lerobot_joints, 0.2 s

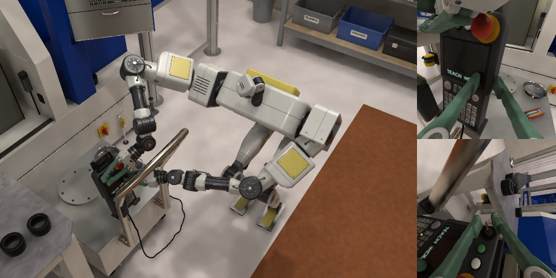R joints -14 132 40 118 -43 -54 78, 773 -422 807, 86 -25 -43, 39 -22 90, 21. L joints 95 -20 -79 55 -3 -13 43, 649 -425 698, 42 -88 -22, -91 -40 -10, 29. Torso joints 160. Camera 1439 598 2269, -57 -39 -73, -57 82 0
{"right_j1.pos": -14.0, "right_j2.pos": 132.3, "right_j3.pos": 40.3, "right_j4.pos": 118.2, "right_j5.pos": -42.8, "right_j6.pos": -54.4, "right_j7.pos": 77.9, "right_grip.pos": 17, "left_j1.pos": 95.0, "left_j2.pos": -20.5, "left_j3.pos": -78.6, "left_j4.pos": 55.3, "left_j5.pos": -3.0, "left_j6.pos": -13.3, "left_j7.pos": 42.6, "left_grip.pos": 23, "t1.pos": 159.5}

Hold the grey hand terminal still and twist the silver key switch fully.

{"right_j1.pos": -14.1, "right_j2.pos": 132.4, "right_j3.pos": 40.3, "right_j4.pos": 118.0, "right_j5.pos": -42.7, "right_j6.pos": -54.3, "right_j7.pos": 77.9, "right_grip.pos": 19, "left_j1.pos": 95.1, "left_j2.pos": -20.8, "left_j3.pos": -78.6, "left_j4.pos": 54.7, "left_j5.pos": -3.1, "left_j6.pos": -12.9, "left_j7.pos": 42.6, "left_grip.pos": 23, "t1.pos": 159.4}
